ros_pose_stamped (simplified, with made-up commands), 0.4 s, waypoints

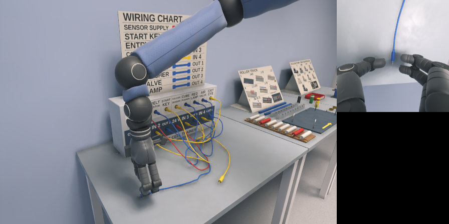R 676 -29 46, 0 -1 -100, -90 43 0, 32, tips 0 -28 158, 15 27 160, -15 26 160. Base. Camera 294 329 493, 58 -74 -36, -79 -61 -1
pose: {position: {x: 0.6762, y: -0.0295, z: 0.0462}, orientation: {x: 0.532, y: -0.847, z: 0.003, w: 0.003}}
gripper: {position: 0.0319}
thumb: {thumb_x: 0.0000, thumb_y: -0.0280, thumb_z: 0.1584}
index: {index_x: 0.0152, index_y: 0.0266, index_z: 0.1601}
middle: {middle_x: -0.0152, middle_y: 0.0263, middle_z: 0.1600}
base: {forward: 0.0000, left: 0.0000, turn_left: 0.000}

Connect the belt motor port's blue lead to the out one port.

pose: {position: {x: 0.6716, y: -0.0365, z: 0.0345}, orientation: {x: 0.530, y: -0.848, z: 0.003, w: 0.003}}
gripper: {position: 0.0199}
thumb: {thumb_x: 0.0000, thumb_y: -0.0210, thumb_z: 0.1584}
index: {index_x: 0.0152, index_y: 0.0216, index_z: 0.1601}
middle: {middle_x: -0.0152, middle_y: 0.0213, middle_z: 0.1600}
